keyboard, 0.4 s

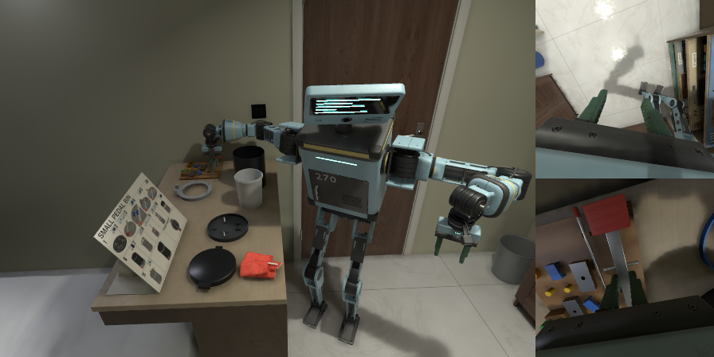R -355 839 1666, 1 100 0, 100 -1 1, 17. L 544 731 745, -1 100 0, -86 -1 51, 60. Base. Camera 1773, -2 50 87, 100 5 0

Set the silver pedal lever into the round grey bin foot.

R> a6 r53 s64 k1 e8 l1 x17
